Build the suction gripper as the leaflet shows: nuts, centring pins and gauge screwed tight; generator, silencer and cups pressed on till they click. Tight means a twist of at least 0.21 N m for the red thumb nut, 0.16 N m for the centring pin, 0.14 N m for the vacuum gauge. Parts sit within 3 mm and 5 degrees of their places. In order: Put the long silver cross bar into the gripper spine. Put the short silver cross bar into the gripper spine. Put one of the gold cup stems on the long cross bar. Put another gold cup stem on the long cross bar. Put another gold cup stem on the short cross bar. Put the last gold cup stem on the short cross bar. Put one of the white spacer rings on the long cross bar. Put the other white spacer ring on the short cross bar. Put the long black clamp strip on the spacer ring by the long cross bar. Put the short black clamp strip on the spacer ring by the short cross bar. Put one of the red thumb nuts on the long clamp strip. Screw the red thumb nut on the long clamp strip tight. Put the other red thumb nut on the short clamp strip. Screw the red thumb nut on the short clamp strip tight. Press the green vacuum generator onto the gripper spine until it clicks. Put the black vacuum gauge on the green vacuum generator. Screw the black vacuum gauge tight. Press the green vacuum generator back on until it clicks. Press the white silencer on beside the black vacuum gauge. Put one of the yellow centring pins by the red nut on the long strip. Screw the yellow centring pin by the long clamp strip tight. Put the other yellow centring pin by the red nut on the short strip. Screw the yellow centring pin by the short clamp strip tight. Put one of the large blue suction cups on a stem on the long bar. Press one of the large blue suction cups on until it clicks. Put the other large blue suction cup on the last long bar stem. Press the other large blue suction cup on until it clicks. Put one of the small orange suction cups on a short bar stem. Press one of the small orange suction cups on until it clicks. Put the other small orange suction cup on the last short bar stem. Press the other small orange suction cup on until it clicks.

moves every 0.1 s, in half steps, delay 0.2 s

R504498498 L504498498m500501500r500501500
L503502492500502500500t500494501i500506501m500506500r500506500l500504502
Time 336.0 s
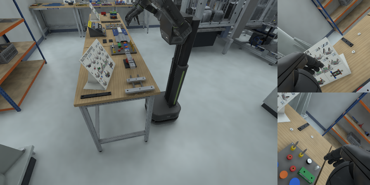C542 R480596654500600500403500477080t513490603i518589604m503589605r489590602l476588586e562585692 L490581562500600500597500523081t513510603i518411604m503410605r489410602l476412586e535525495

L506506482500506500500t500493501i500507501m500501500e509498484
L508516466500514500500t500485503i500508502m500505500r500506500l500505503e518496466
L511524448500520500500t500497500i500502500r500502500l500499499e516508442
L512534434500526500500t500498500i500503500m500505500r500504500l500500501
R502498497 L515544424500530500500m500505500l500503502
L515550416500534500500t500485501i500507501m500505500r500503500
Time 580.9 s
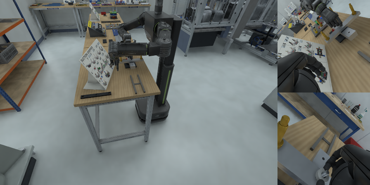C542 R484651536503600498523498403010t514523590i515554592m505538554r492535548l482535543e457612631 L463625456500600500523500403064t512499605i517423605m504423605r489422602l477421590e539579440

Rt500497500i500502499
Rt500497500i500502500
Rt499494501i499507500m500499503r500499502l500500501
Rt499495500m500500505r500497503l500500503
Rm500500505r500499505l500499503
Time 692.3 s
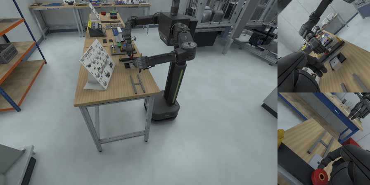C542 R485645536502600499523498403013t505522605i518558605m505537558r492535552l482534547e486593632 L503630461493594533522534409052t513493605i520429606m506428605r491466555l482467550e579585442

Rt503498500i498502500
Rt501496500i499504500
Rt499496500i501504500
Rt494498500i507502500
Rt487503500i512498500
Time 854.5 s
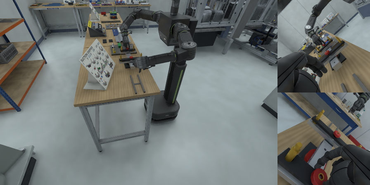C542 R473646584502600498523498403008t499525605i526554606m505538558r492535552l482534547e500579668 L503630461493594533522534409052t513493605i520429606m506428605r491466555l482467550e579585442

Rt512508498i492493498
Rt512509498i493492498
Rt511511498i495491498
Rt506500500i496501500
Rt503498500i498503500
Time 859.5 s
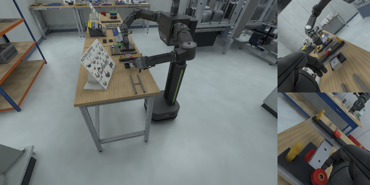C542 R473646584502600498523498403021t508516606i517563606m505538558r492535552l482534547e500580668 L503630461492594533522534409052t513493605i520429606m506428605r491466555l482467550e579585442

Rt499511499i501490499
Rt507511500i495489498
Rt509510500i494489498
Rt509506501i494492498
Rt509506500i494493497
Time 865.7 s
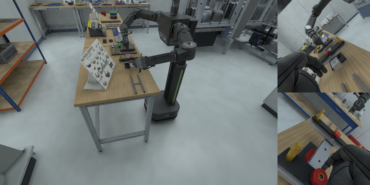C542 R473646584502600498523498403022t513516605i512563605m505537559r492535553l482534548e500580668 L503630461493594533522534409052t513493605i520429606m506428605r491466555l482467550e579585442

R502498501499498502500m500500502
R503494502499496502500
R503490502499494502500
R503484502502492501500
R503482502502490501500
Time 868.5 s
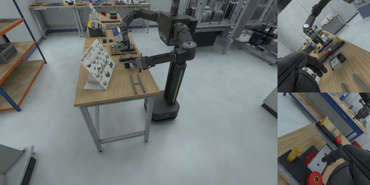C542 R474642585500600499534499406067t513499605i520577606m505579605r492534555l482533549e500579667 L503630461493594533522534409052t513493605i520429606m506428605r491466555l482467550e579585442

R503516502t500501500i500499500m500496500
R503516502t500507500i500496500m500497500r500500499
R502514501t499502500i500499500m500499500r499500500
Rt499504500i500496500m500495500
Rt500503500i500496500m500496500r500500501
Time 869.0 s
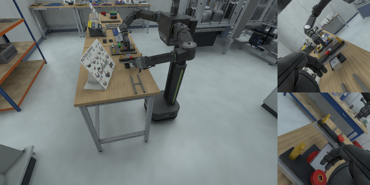C542 R474645585500600499534499406049t513510605i520572605m505570605r492534555l482533549e500580667 L503630461493594533522534409052t513493605i520429606m506428605r491466555l482467550e579585442

R502500501i500496500
Rt500503500i500499500
Rt500507499i500497499m500496499r500500498l501500499
Rt500501500i500499500m500499500r500500499l501500501
Rt500499500i500499500m500501500r500501500
Rr500500501
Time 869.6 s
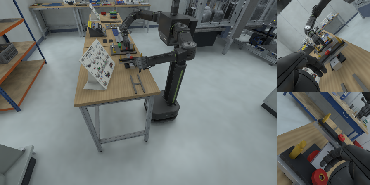C542 R474646585500600499534499406038t513515604i520567605m505565605r492534555l482533549e499580667 L503630461493594533522534409052t513493605i520429606m506428605r491466555l482467550e579585442

Rt500504500i500495500m500496500
hold
Ri500495500
Rt500504500i500495500m500496500
Rt500504500i500495500m500496500
Rt500499500i500495500m500496500
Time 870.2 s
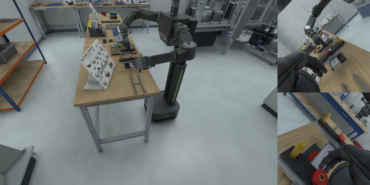C542 R474646585500600499534499406031t513518604i520562605m505561605r492534556l482533550e499580667 L503630461493594533522534409052t513493605i520429606m506428605r491466555l482467550e579585442

Ri500499500m500498500
Rt501509498i500496499m500497499r500500499l500500499
Rt502520495i499491498m500492497r500500497l500500498
Rt502528491i499487496m500488495
Rt502526491l500500498
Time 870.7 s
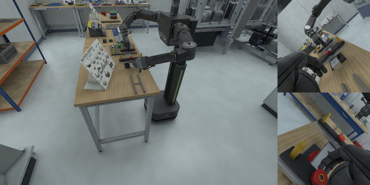C542 R474646584500600499534499406027t513519604i520558605m505558605r492534555l482533550e499580667 L503630461493594533522534409052t513493605i520429606m506428605r491466555l482467550e579585442

Rt502526491i498486496m500487495r500500498l500500498
Rr500500498
Rr500500498l501500498
Rr500500498
hold
Rt501526491r500500498l500500498
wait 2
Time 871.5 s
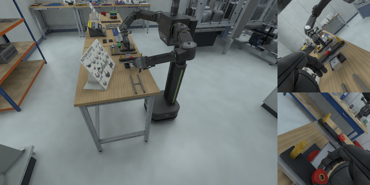C542 R474646585500600499534499406024t513521604i520557605m506558605r492533549l482533545e499580667 L503630461493594533522534409052t513493605i520429606m506428605r491466555l482467550e579585442

R503498502500504500500
R502498501500508500500r500501499l500501499
R502498501500510500500
R502498501500512500500
R503498502500512500500
R502500501500512500500r499501499l500501499
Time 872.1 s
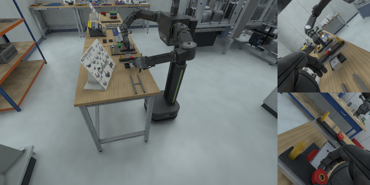C542 R474646585500600500528500404024t512521604i520557605m506558605r492534548l482534544e500580668 L503630461493594533522534409052t513493605i520429606m506428605r491466555l482467550e579585442

R502498501498512499500
R502498501500512500500e502492501
R502498501500512500500e502490501
R502498501500512500500t505526491r500501500
R502498501500512500500
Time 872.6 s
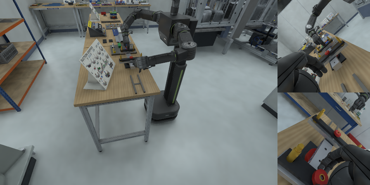C542 R474646585500600500520500402024t510521604i520557605m506558605r491535547l482535543e501579669 L503630461493594533522534409052t513493605i520429606m506428605r491466555l482467550e579585442

R502498501500510500500
R502498501500508500500
Rt507526491i498488496m498486495
hold
hold
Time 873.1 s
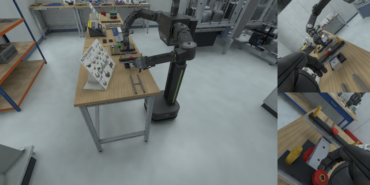C542 R474646585500600500513500401024t510521604i520556605m506558605r491536547l482535543e501578669 L503630461493594533522534409052t513493605i520429606m506428605r491466555l482467550e579585442

R499498502499502502500t508526490
R499498502499506502500
R499498502500508500500
R502498501500508500500
R502498501500508500500
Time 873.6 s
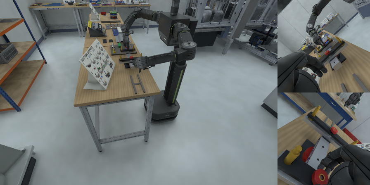C542 R474646585500600499511499401023t511521604i520557605m504558605r491536547l482535543e502578670 L503630461493594533522534409052t513493605i520429606m506428605r491466555l482467550e579585442

R500498500500508500500
hold
R502498501500504500500
hold
Rt508526491i497487496m501488495
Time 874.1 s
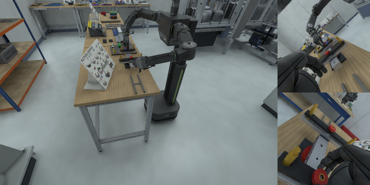C542 R474646585500600499507499400023t511521604i521557605m504558605r491536547l482535543e502578670 L503630461492594533522534409052t513493605i520429606m506428605r491466555l482467550e579585442

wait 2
R499498502500504500500
R499498502500506500500
R499498502500508500500
R499498502500510500500
R499498502500510500500
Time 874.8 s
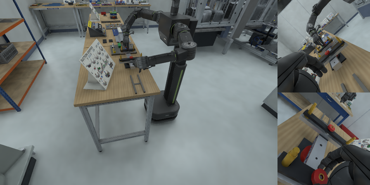C542 R473646585500600499505499400024t513521604i520557605m505558605r491536547l482535543e502578670 L503630461492594533522534409052t513493605i520429606m506428605r491466555l482467550e579585442

R499498502500508500500
R499498502499506502500
hold
hold
hold
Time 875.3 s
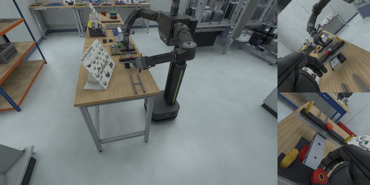C542 R473646585500600499500499400024t513521604i520557605m505557605r491536547l482535543e502577671 L503630461492594533522534409052t513493605i520429606m506428605r491466555l482467550e579585442

R500498500500504500500
R500498500500506500500
R499500502500508500500
R497500500500510500500
R497498500500510500500
R497498500500508500500
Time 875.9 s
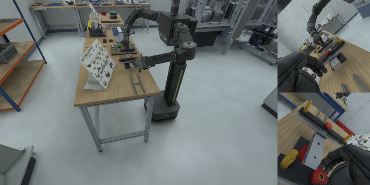C542 R473646585500600499497499400024t513521604i520557605m506557605r491536547l482535543e503577671 L503630461493594533522534409052t513493605i520429606m506428605r491466555l482467550e579585442

R497498500500506500500
hold
hold
hold
R497498500499504502500
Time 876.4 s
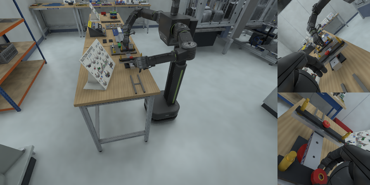C542 R473646585500600500493500400024t513520604i520557605m506557605r491536547l482535543e503577671 L503630461492594533522534409052t513493605i520429606m506428605r491466555l482467550e579585442

R496498502499506502500
R496498502500508500500
R496498502502510501500
R496498502500510500500
R496498502499510502500e500488497
Re500490497
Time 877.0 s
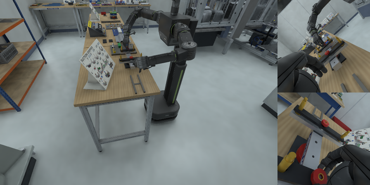C542 R473646585500600500489500401024t513520604i520557605m506557604r491536547l482535543e503576671 L503630461492594533522534409052t513493605i520429606m506428605r491466555l482467550e579585442

hold
hold
hold
hold
hold
hold
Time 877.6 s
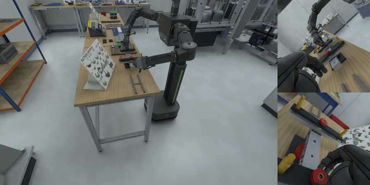C542 R473646585500600499486499401024t513521604i520557605m505557604r491536547l482535543e503575671 L503630461492594533522534409052t513493605i520429606m506428605r491466555l482467550e579586442

hold
hold
hold
hold
Rt506527490m499490496
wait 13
R497498500500504500500
R497498500500508500500
R497498500500510500500
R497498500500510500500
R497498500500510500500
R497500500500510500500
hold
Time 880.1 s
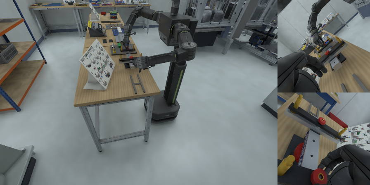C542 R473646585500600500482500402024t513521604i520557605m505557604r491536547l482535543e503574671 L503630461492594533522534409052t513493605i520429606m506428605r491466555l482467550e579586442

hold
R497498500500504503500
hold
Ri498486495m500491497
hold
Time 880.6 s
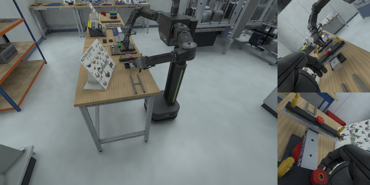C542 R473646585500600500478500402024t513521604i520557605m505556604r491536547l482535543e503574671 L503630461492594533522534409052t513493605i520429606m506428605r491466555l482467550e579586442

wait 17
Ri496485495
hold
hold
hold
R497498500500504500500
R497498500500508500500
R497498500500510500500
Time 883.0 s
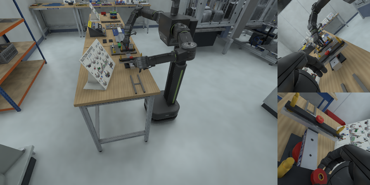C542 R473646585500600500478500403024t513520604i521557605m505556604r491536547l482535543e503574671 L503630461492594533522534409052t513493605i520429606m506428605r491466555l482467550e579586442

R497498500500510500500t508528489
R497498500500512500500
R497498500500512500500
hold
hold
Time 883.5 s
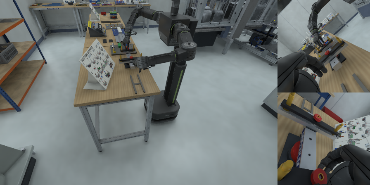C542 R473646585500600500471500404023t513520604i521557605m505556604r491536547l482535543e503574671 L503630461492594533522534409052t513493605i520429606m506428605r491466555l482467550e579586442

R497498500499502502500
hold
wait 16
R497498500500504500500
R496498502500508500500
R496498502500510500500m500492498
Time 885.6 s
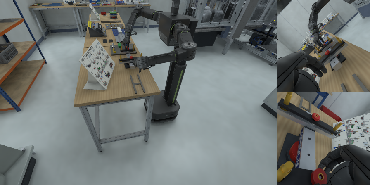C542 R473646585500600500470500405023t513520604i521557605m505556604r491536547l482535543e504574671 L503630461492594533522534409052t513493605i520429606m506428605r491466555l482467550e579586442

R496498502500512500500
R496498502500512500500
R496498502499512502500
hold
hold
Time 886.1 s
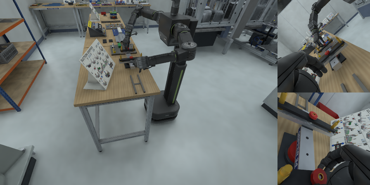C542 R473646585500600500463500407024t513520604i521557605m506556605r491536547l482535543e504574672 L503630461492594533522534409052t513493605i520429606m506428605r491466555l482467550e579586442

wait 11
Rt505528489
hold
hold
hold
hold
hold
Rt504525491i498486496m499494498
Rt502512497i499494498m500497499
Rt500499500i500501500m501500500
Rm500501500
Rt501499500i500502500m500502500
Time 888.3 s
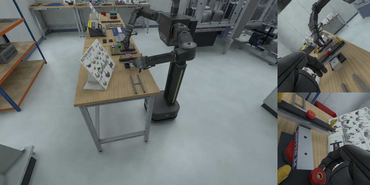C542 R473645585500600499461499408025t513519604i520558605m506556605r491536547l482535543e504574672 L503630461493594533522534409052t513493605i520429606m506428605r491466555l482467550e579586442

Rt501499500i500502500m500503500
Rt500497500i500504500m500504500
Rt499491499i500509500m500510500r500500501l500499503
Rt499489499i500512500m500512500r500498505
Rt499492500i500508500r500499504l501498505
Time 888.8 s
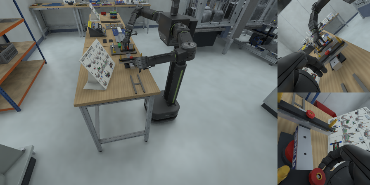C542 R472645585500600499461499408035t514515605i520563605m506561605r491536547l482535543e504574672 L503630461493594533522534409052t513493605i520429606m506428605r491466555l482467550e579586442

Rl500500503
Rr500500502l500500502
Rt500501500m499501500l500500501
Rt500501500r500500502l500500501
Rr500500502l500500501
Rl500500501
Rr500500502
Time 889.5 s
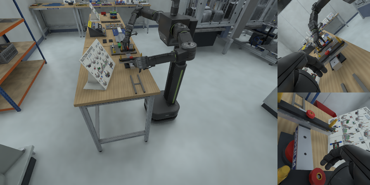C542 R472645585500600499461499408051t513507604i520571605m505571605r492534554l482534549e504574672 L503630461493594533522534409052t513493605i520429606m506428605r491466555l482467550e579586442

Rr500499501l501499501
Rl501499501
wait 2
R502488501
R502474501
R502452504500502500500
R500434510501504498500
R492434531501512498500e528478526
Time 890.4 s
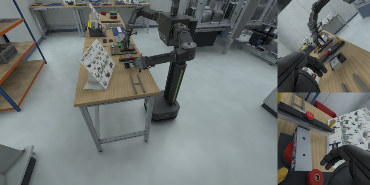C542 R472642585500600499461499408051t513507604i520571605m505571605r492533555l482533550e505573673 L503630461493594533522534409052t513493605i520429606m506428605r491466555l482467550e579586442

R481446558501522498500e541488538
R469470584501530498500e553504550
R459488602500534500500e557518550
R454502608500536500500e558528549
R453506610500538500500e556534542
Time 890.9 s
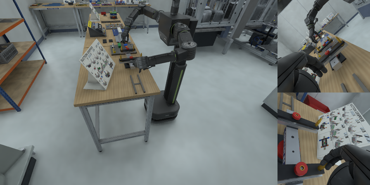C542 R468632597501600500447500415051t513507604i520571605m505571605r492533555l482533550e514572681 L503630461493594533522534409052t513493605i520429606m506428605r491466555l482467550e579585442

R456510609501540498500
R458512609503540500500
R457516610502540501500
R458522613502540501500
R458528613502540501500
